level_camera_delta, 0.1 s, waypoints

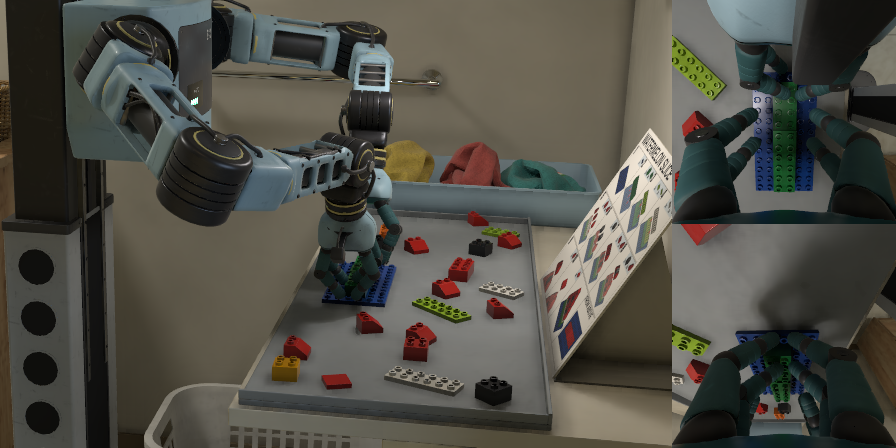R 35 522 1605, 7 93 35, -99 1 16, 7, tips 19 -12 131, 19 12 131, -19 13 131, -19 -8 129. L 52 492 1663, -4 96 -27, -99 0 15, 52, tips 18 34 131, 19 -34 131, -19 -35 131, -19 35 131. Base. Camera 559, 1 26 97, 100 -3 0

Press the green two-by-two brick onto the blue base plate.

R499507499499501501501t500500500i500500500m500499500r500496503 L500499501489500503477t500488500i500512500m500512500r500488500 B500500500
